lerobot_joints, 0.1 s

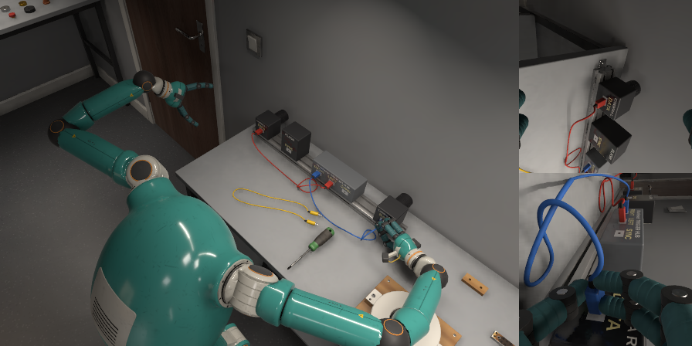R joints 72 88 -63 81 3 60 71, 571 -290 71, 29 93 -21, 1 21 98, 4, tips 0 -21 146, 12 -1 138, -12 1 139. L joints 135 141 -94 125 -70 54 13, 436 441 193, 72 -25 -65, 69 13 71, 126, tips 0 75 145, 12 -74 147, -12 -74 147. Torso joints 382. Base. Camera -221 -583 1165, 45 49 -75, 73 -68 0
{"right_j1.pos": 71.5, "right_j2.pos": 88.3, "right_j3.pos": -62.6, "right_j4.pos": 80.7, "right_j5.pos": 2.5, "right_j6.pos": 60.1, "right_j7.pos": 70.7, "right_grip.pos": 3, "right_thumb_x.pos": 0.0, "right_thumb_y.pos": -20.9, "right_thumb_z.pos": 146.1, "right_index_x.pos": 11.5, "right_index_y.pos": -1.3, "right_index_z.pos": 138.0, "right_middle_x.pos": -11.5, "right_middle_y.pos": 1.2, "right_middle_z.pos": 139.1, "left_j1.pos": 135.1, "left_j2.pos": 140.5, "left_j3.pos": -94.3, "left_j4.pos": 124.9, "left_j5.pos": -70.3, "left_j6.pos": 53.8, "left_j7.pos": 12.8, "left_grip.pos": 100, "left_thumb_x.pos": 0.0, "left_thumb_y.pos": 75.1, "left_thumb_z.pos": 145.4, "left_index_x.pos": 11.5, "left_index_y.pos": -74.1, "left_index_z.pos": 146.5, "left_middle_x.pos": -11.5, "left_middle_y.pos": -74.1, "left_middle_z.pos": 146.5, "t1.pos": 381.8, "forward.pos": 0.0, "left.pos": 0.0, "turn_left.pos": 0.0}

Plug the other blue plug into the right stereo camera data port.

{"right_j1.pos": 73.2, "right_j2.pos": 86.0, "right_j3.pos": -62.8, "right_j4.pos": 76.7, "right_j5.pos": 1.1, "right_j6.pos": 61.1, "right_j7.pos": 72.0, "right_grip.pos": 0, "right_thumb_x.pos": 0.0, "right_thumb_y.pos": 2.6, "right_thumb_z.pos": 136.0, "right_index_x.pos": 11.5, "right_index_y.pos": -8.6, "right_index_z.pos": 136.2, "right_middle_x.pos": -11.5, "right_middle_y.pos": -9.8, "right_middle_z.pos": 135.0, "left_j1.pos": 135.0, "left_j2.pos": 140.0, "left_j3.pos": -94.5, "left_j4.pos": 124.6, "left_j5.pos": -70.5, "left_j6.pos": 53.6, "left_j7.pos": 13.0, "left_grip.pos": 100, "left_thumb_x.pos": 0.0, "left_thumb_y.pos": 75.2, "left_thumb_z.pos": 145.4, "left_index_x.pos": 11.5, "left_index_y.pos": -74.1, "left_index_z.pos": 146.5, "left_middle_x.pos": -11.5, "left_middle_y.pos": -74.1, "left_middle_z.pos": 146.5, "t1.pos": 381.8, "forward.pos": 0.1, "left.pos": 0.0, "turn_left.pos": 0.0}
